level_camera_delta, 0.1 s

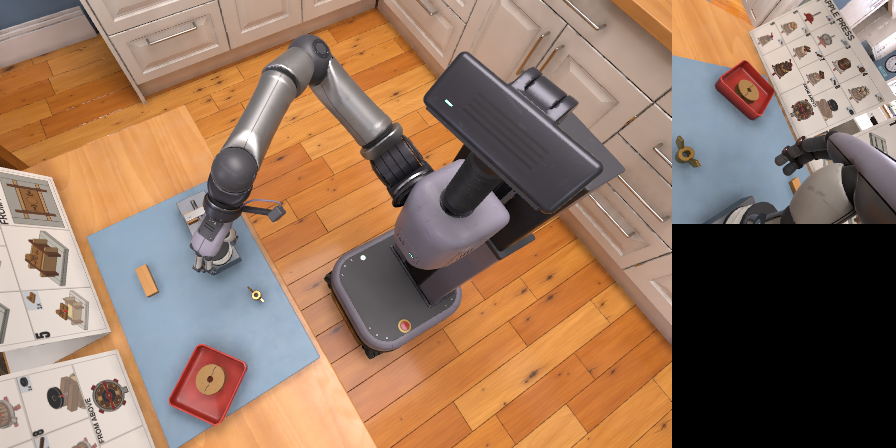R -181 703 222, -3 100 1, -57 -1 -82, 51, tips 13 7 105, 20 71 106, 6 71 106, -8 34 55. Base. Camera 1640, 5 92 38, 100 -6 0

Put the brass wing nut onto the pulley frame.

R539519460499505498494t500504500i500496500m500496500r500500500 B500500500
